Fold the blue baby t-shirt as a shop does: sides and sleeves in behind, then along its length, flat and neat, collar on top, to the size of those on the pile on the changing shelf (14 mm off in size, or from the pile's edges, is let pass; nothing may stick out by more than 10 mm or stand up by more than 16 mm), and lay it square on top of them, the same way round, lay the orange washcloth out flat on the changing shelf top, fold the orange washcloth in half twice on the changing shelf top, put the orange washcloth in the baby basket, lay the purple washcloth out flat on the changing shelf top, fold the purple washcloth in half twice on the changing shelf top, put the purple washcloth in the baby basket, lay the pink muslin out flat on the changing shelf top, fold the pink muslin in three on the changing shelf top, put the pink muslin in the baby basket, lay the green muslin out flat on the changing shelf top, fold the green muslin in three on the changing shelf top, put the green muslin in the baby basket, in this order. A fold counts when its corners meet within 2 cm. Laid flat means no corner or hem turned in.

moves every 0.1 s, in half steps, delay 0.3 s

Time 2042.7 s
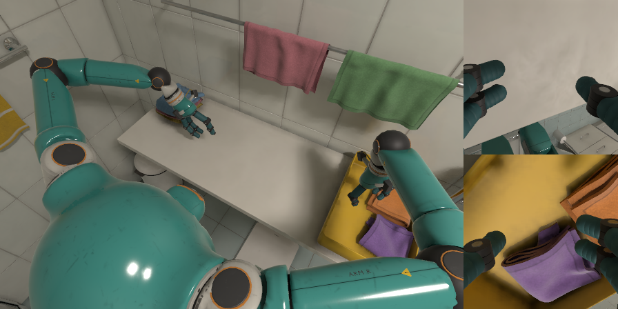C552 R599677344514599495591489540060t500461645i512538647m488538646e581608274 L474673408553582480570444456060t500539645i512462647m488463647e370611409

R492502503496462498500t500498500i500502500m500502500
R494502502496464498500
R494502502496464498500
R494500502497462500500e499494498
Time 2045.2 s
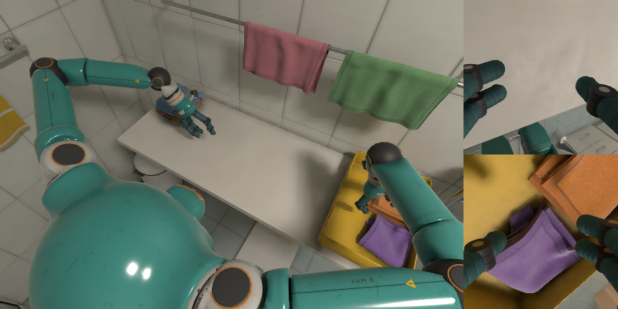C552 R607679338534594494593467519059t500462646i512537647m488537646e581608269 L474673408553582480570444456060t500539645i512462647m488463647e370611409

R511504494508534491500t500501500
R511504494508534491500
R509506495508536491500
R509508495507534492500
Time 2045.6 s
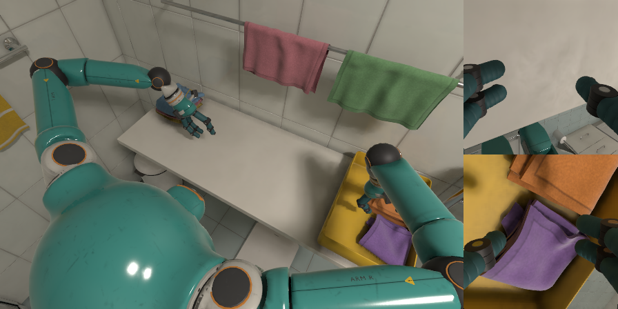C552 R610679336538592490592461496059t500462645i512537647m488537646e581608270 L474673408553582480570444456060t500539645i512462647m488463647e370611409

R509518495505520496500
R509532495
R506542495
R505542496
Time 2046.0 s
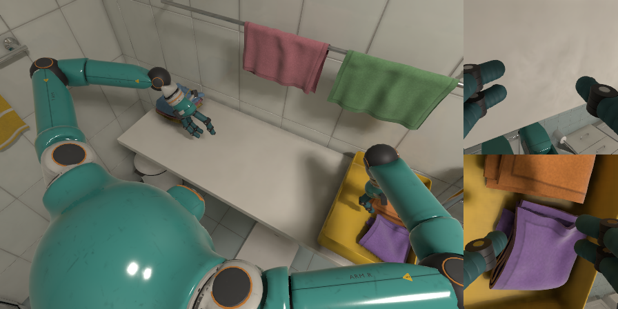C552 R612680335541590485585456471058t500462646i512537647m488537647e581610272 L474673408553582480570444456060t500539645i512462647m488463647e370612409

R505532496
R503522498
R502514499
R502512499
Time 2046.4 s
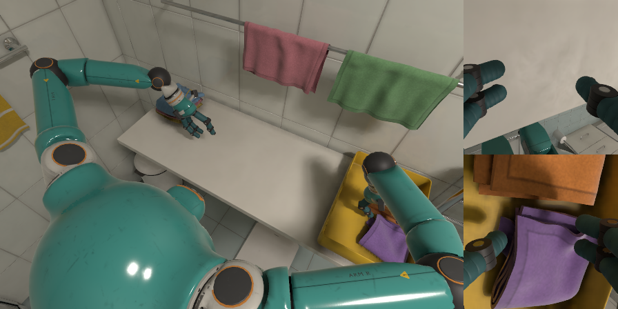C552 R613688334541590485584456468057t500462646i512537647m488537647e582613273 L474673408553582480570444456060t500539645i512462647m488463647e370612409

R502510499
hold
R500504500
hold
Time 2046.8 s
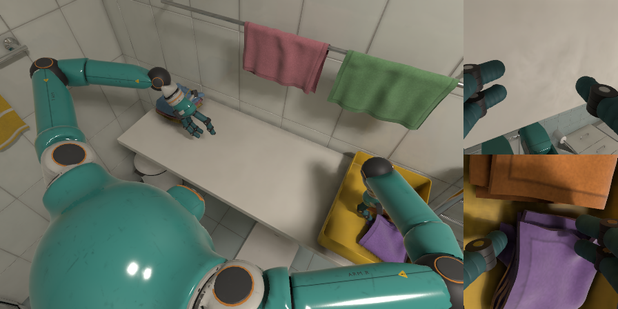C552 R614692334541590485584456468057t500463646i512537647m488537647e582615273 L474673408553582480570444456060t500539645i512462647m488463647e370611409

hold
R507502499
R510502500
R510502500t500498500
R510502500
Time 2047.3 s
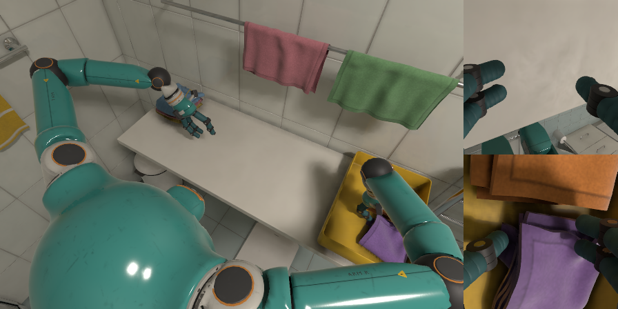C552 R614693334541590485584457468056t500463645i512537647m488537647e582615273 L474673408553582480570444456060t500539645i512462647m488463647e370612409

R510502500
R510502500
R510502500
R510502500
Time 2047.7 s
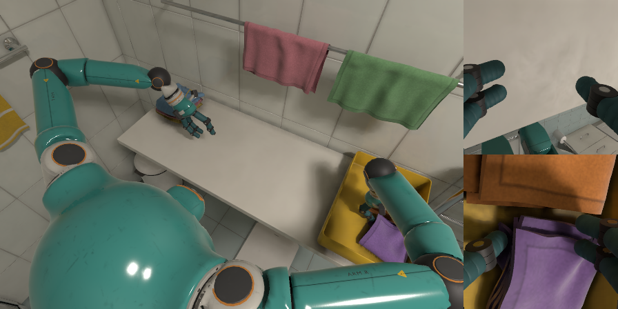C552 R616693334541590485584457468057t500463645i512537647m488537646e582615273 L474673408553582480570444456060t500539645i512462647m488463647e370612409

R510502500
R510502500
R510502500
R510502500t500499501
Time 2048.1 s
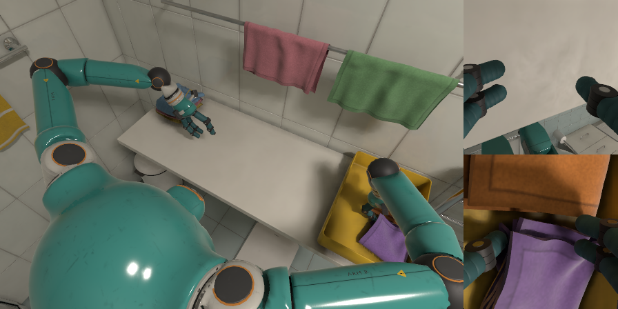C552 R618693334541590485584457468057t500462645i512537647m488537646e582615274 L474673408553582480570444456060t500539645i512462647m488463647e370612409

R507502499
hold
hold
R502498499
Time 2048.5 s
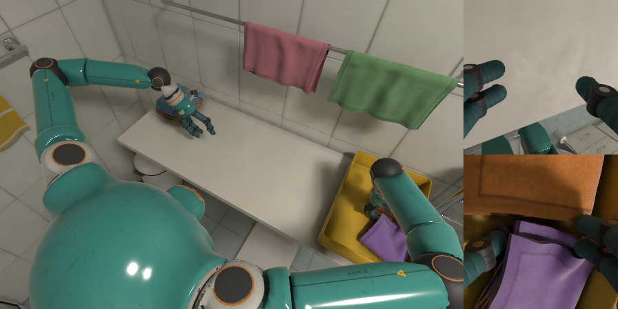C552 R620693334541590485584457468058t500462646i512537647m488537646e582616274 L474673408553582480570444456060t500539645i512462647m488463647e370612409

R502496499
R502494499
R500494500
R497494502t500501499
R492496503
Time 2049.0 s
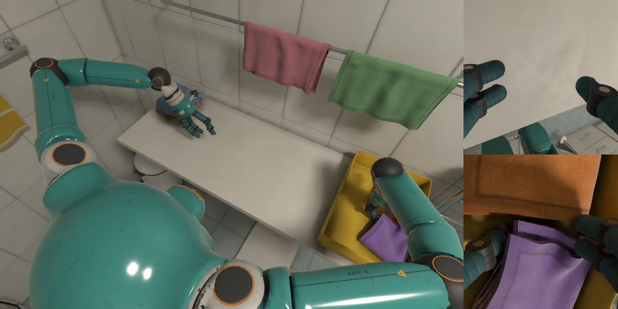C552 R620692333541590485584457468058t500461646i512537647m488537646e582615274 L474673408553582480570444456060t500539645i512462647m488463647e370612409

R486498508e497492510
R483498511
R483498511
R483500508
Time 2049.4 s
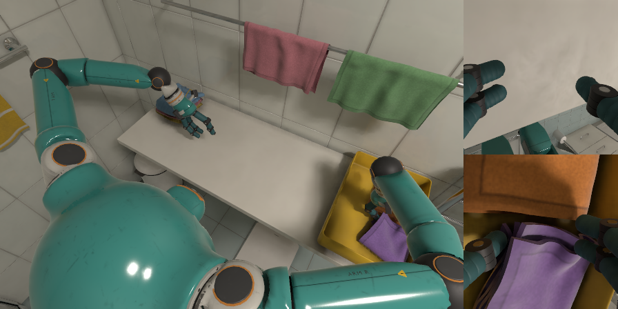C552 R619691334541590485584456468057t500462645i512537647m488537646e582614274 L474673408553582480570444456060t500539645i512462647m488463647e370611409

R485488510
R487476510
R488466507
R488460507
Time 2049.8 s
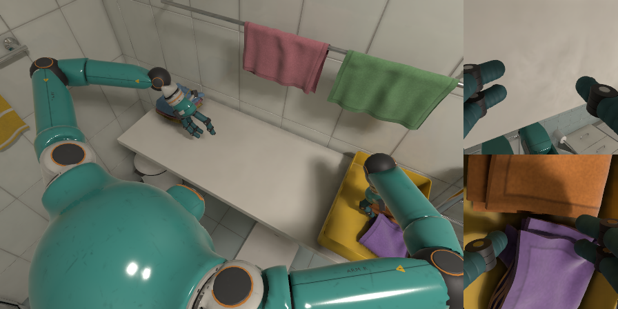C552 R615690337541590485584456468057t500462645i512537647m488537646e582613276 L474673408553582480570444456060t500539645i512462647m488463647e370611409

R488464507
R488472507498498501500
R489484506495486504500
R489492506494472505500t500499500i500501500m500501500
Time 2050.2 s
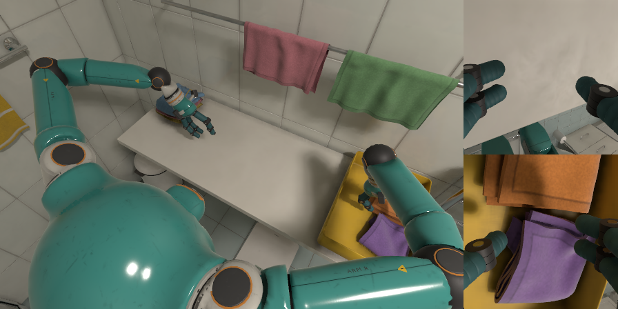C552 R613682338541590485584456468057t500462645i512537647m488537646e581610276 L474673408553582480570444456060t500539645i512462647m488463647e370611409

R488496507493466508500
R488496507492466509500
R487496506492466509500
R487496506492464509500t500499500i500501500m500501500
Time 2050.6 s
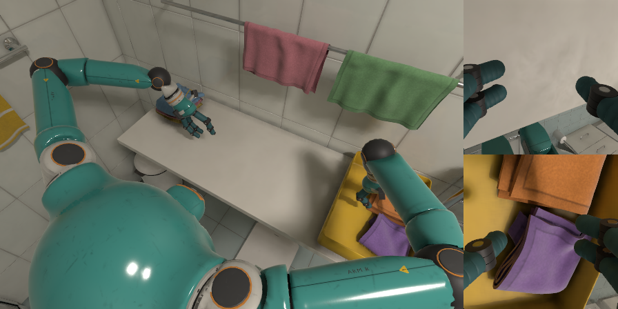C552 R610680340540591488590459485058t500462645i512537647m488537646e581609275 L474673408553582480570444456060t500539645i512462647m488463647e370611409

R487496506492464509500
R487496506493466508500t500499500m500501500
R487498506493466508500
R487498506492466509500t500499500i500501500m500501500
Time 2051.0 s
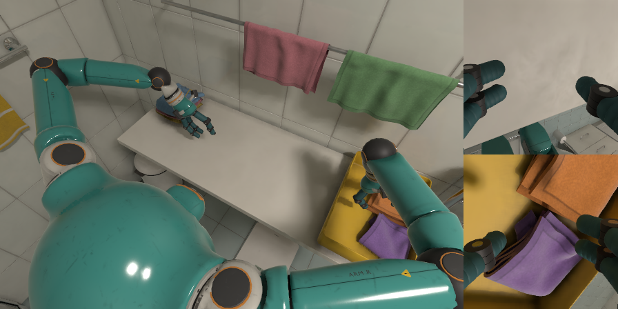C552 R607679341536593492593464508059t500461645i512538647m488538646e581609274 L474673408553582480570444456060t500539645i512462647m488463647e370611409

R487498506492466509500
R487498506492466509500t500498500i500501500m500501500
R485498504492466509500i500501500m500501500
R485498504493466508500i500502500m500502500e498492501
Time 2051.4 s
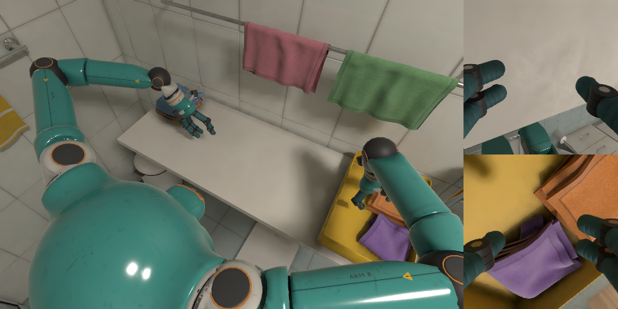C552 R604678343531595496589473537061t500461645i512538647m488538646e581608273 L474673408553582480570444456060t500539645i512462647m488463647e370611409

R485498504493464508500
R484498505492464509500
R484500505492466509500
R487500506491466507500t500499500i500501500m500501500
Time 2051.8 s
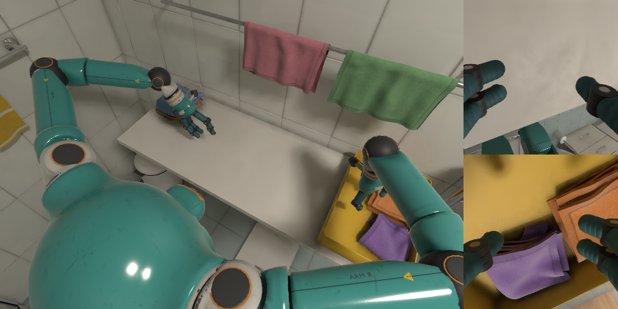C552 R601678344526597498578481560063t500459645i512540647m488540646e581607272 L474673408553582480570444456060t500539645i512462647m488463647e370611409

R485500504492466509500
R485500504493468508500
R491500502495480504500
hold
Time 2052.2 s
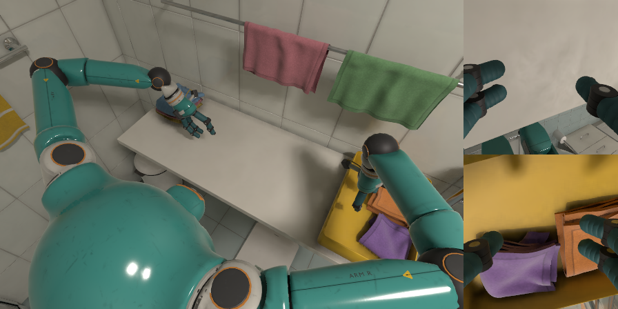C552 R597678345520598497560490579065t500459645i512540647m488540646e581608274 L474673408553582480570444456060t500539645i512462647m488463647e370611409

hold
R491486502510510503500t500501500i500499500m500499500 L501490502506502495500t500499500i500501500m500501500
R484472502518518503500t500505500i500497500m500497500 L502480503512504493500i500501500m500501500
R481466502521520504500t500503500 L502474503514504492500t500496500i500503500m500503500
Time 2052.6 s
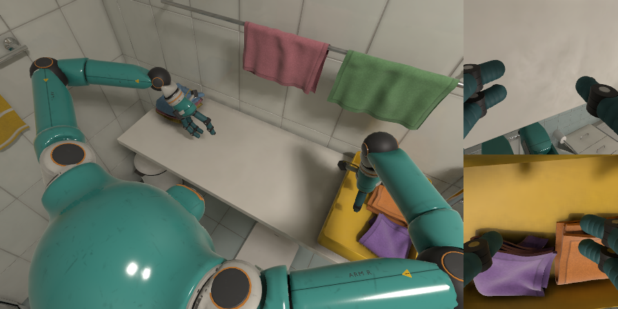C552 R596678345518598497553493584065t500458645i512541647m488541646e581608274 L474673408553582480570444456060t500539645i512462647m488463647e370611409

R478470505521522504500t500503500i500497500m500497500 L502474503515502490500t500497500
R477470506521522504500i500497500m500497500 L504476505515502490500t500497500i500503500m500503500
R478468507521520504500t500503500 L505476506515504490500
R478470507521520504500i500497500m500497500 L505476503514504492500t500497500i500502500m500503500
